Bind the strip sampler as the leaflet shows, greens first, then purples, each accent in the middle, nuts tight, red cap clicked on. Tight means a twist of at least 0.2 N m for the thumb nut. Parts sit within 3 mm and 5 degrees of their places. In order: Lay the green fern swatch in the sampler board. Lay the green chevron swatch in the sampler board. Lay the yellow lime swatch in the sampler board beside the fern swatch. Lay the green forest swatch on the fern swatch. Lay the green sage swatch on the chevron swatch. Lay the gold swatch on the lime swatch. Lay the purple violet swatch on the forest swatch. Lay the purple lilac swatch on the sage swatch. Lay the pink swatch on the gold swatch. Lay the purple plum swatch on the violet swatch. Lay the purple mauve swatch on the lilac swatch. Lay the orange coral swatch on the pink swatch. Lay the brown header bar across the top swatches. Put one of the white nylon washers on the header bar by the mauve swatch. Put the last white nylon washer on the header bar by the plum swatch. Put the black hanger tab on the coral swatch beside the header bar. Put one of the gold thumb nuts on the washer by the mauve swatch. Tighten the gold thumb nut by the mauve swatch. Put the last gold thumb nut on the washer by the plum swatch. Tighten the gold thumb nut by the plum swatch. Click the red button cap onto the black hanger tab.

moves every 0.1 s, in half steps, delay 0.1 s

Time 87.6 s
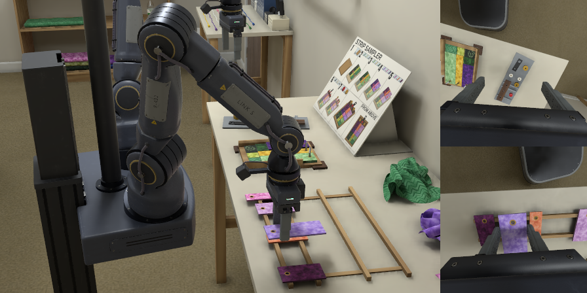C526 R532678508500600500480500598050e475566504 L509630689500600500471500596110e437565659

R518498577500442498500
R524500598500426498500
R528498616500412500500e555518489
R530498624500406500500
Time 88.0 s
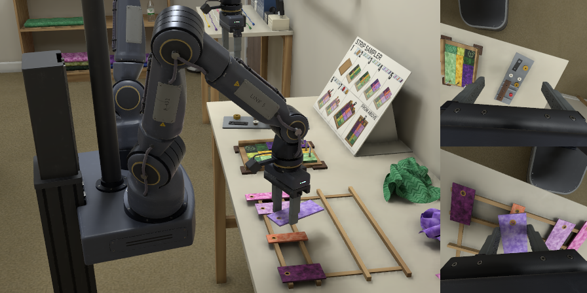C526 R537678526500600499436500577050e482568503 L509630689500600500471500596110e437565659

R531498626502406500500
R531498626502404500500
R530498624502406500500
R530498624500406500500
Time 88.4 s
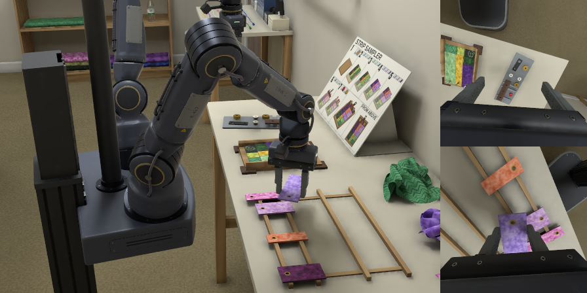C526 R543678552500600500402500519050e500575504 L509630689500600500471500596110e437565659

R530498624500406500500
R531498626502406498500
R531498626502406498500e590558557
R530498622500408498500
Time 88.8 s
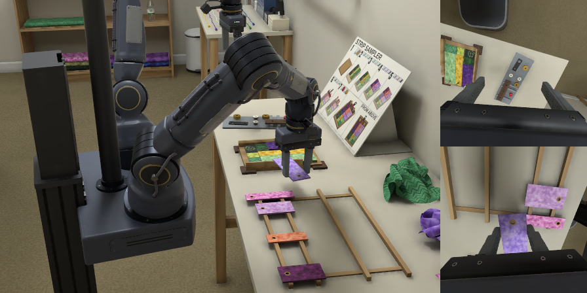C526 R551678581500600500416500446050e519585514 L509630689500600500471500596110e437565659

R532498621500406500500
R530498622502406500500
R530498622502406500500
R527498612502414498500
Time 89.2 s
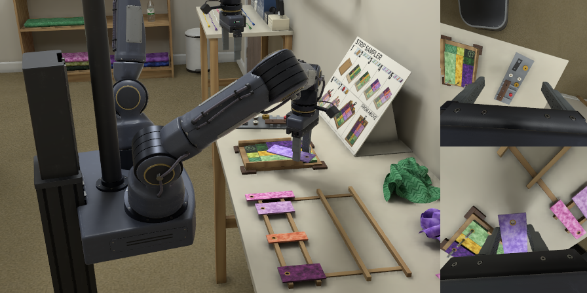C526 R557678606499600500466499406050e532598532 L509630689500600500471500596110e437565659

R524498602502422498500
R520502584502434498500
R516508565500450498500
R509516533500472498500
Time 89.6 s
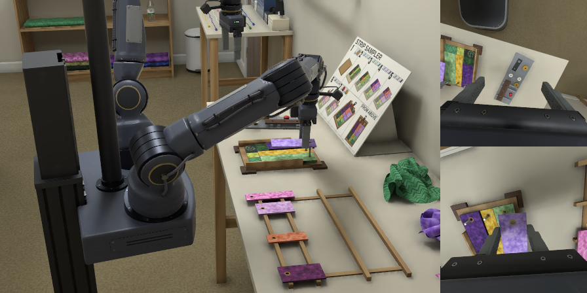C526 R561679622500600499508499400050e536607548 L509630689500600500471500596110e437565659

R503520512502488500500e509524513
R500514500502498500500
hold
hold
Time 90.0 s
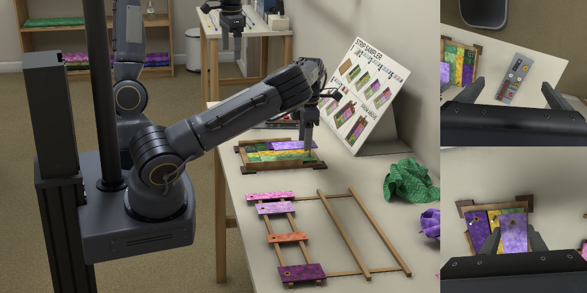C526 R562682623500600500511500401050e537610550 L509630689500600500471500596110e437565659

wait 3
R500498496
hold
R500498496
hold
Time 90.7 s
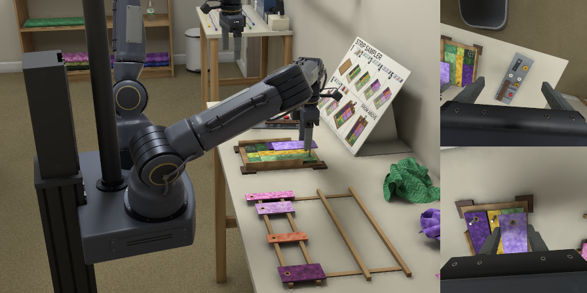C526 R562682623500600500511500401050e537610549 L509630689500600500471500596110e437565659

hold
R498502498
R498504498
R500510498
R500512498
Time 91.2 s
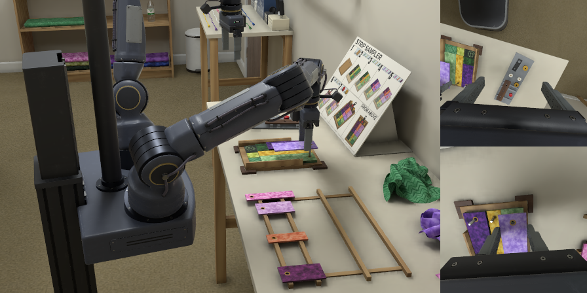C526 R562683623500600500511500401050e537610549 L509630689500600500471500596110e437565659

R498516498
R498522498
R500528498
R500528498
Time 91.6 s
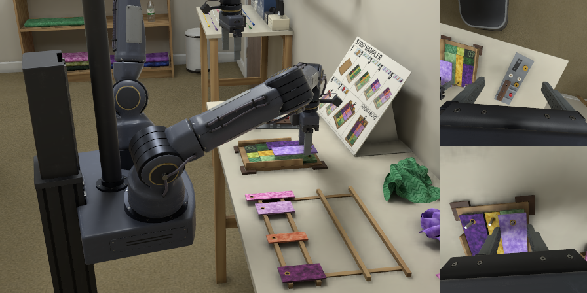C526 R562687623500600500511500401050e538612550 L509630689500600500471500596110e437565659

R498524498
R498516498500498500514
R500506498500498500506
R500500498500500500500
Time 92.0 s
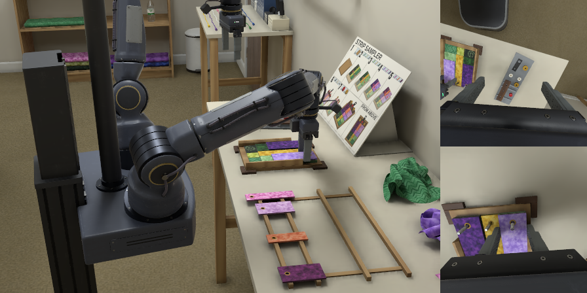C526 R562691623500600500511500401050e539614550 L509630689500600500471500596110e437565659

hold
hold
hold
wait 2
R498482498
